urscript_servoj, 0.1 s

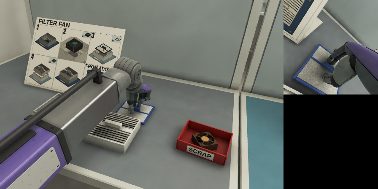R joints 7 99 175 6 -63 -10, 804 -63 25, 0 0 -100, 100 3 0, 33, tips 15 23 122, 24 70 123, 6 70 123, -9 31 78, -19 32 70. Torso joints 480. Base. Camera 112 -354 514, 81 31 -50, 38 -92 5
servoj([0.1274, 1.7325, 0.175, 0.1080, -1.0921, -0.1733])
rq_move(166)
set_thumb([0.015, 0.023, 0.122])
set_index([0.024, 0.070, 0.123])
set_middle([0.006, 0.070, 0.123])
set_ring([-0.009, 0.031, 0.078])
set_little([-0.019, 0.032, 0.070])
set_torso([0.480])
set_base([0.000, 0.000, 0.0000])

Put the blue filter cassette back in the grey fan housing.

rq_move(188)
set_thumb([0.016, 0.026, 0.121])
set_index([0.023, 0.067, 0.122])
set_middle([0.006, 0.067, 0.122])
set_ring([-0.009, 0.031, 0.077])
set_little([-0.018, 0.032, 0.071])
